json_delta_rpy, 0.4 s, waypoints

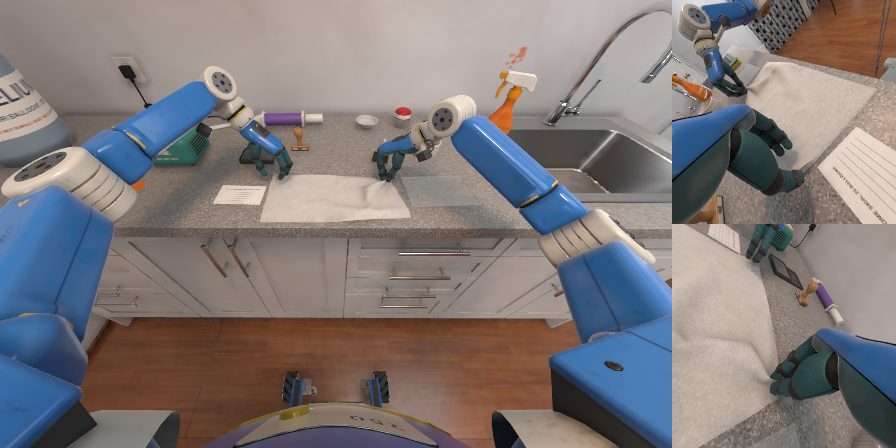R 653 -145 934, 0 1 -100, 68 74 1, 0, tips 15 42 125, 22 53 126, 5 52 126. L 653 177 946, 1 6 -100, 16 99 6, 32, tips 15 -23 124, 21 -70 126, 5 -70 125. Base. Head 0 49. Camera 133 0 1326, 66 0 -75, 0 -100 0

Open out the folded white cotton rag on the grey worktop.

{"right": {"position": {"x": 0.1, "y": -0.3, "z": -0.1}, "thumb": {"thumb_x": 4.1, "thumb_y": 31.5, "thumb_z": -14.7}, "index": {"index_x": -3.1, "index_y": -21.4, "index_z": -10.2}, "middle": {"middle_x": 0.3, "middle_y": -10.2, "middle_z": -6.0}}, "left": {"position": {"x": -5.7, "y": -6.1, "z": -16.5}, "rotation": {"roll": -0.4, "pitch": -0.3, "yaw": 1.5}, "grip": 0.34, "thumb": {"thumb_x": -0.2, "thumb_y": 0.7, "thumb_z": 0.4}, "index": {"index_x": -0.4, "index_y": -0.4, "index_z": 0.3}, "middle": {"middle_x": 0.2, "middle_y": -0.5, "middle_z": 0.1}}, "base": {"forward": -0.1, "left": 0.0, "turn_left": 0.0}}
